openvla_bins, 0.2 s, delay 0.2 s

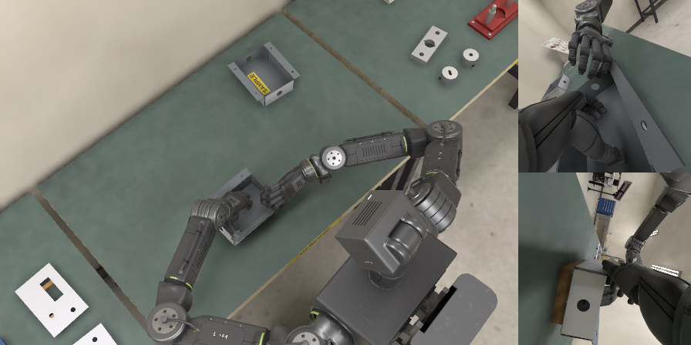R 16 51 1713, -87 7 48, -29 72 -63, 0, tips 46 81 71, 20 68 89, 4 71 93, -11 65 89, -26 57 76. L -54 118 1725, 1 45 89, -59 73 -36, 61, tips 12 -1 104, 18 -75 105, 3 -74 104, -10 -76 102, -23 -78 91. Base. Camera 2469, -1 -46 -89

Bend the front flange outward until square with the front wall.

135 128 122 108 138 124 0 131 127 127 128 128 128 128 128 128 128 128 128 128 128 128 128 128 128 128 128 128 181 128 128 128 128 128 128 128 128 128 128 128 128 128 128 128 128 128 128
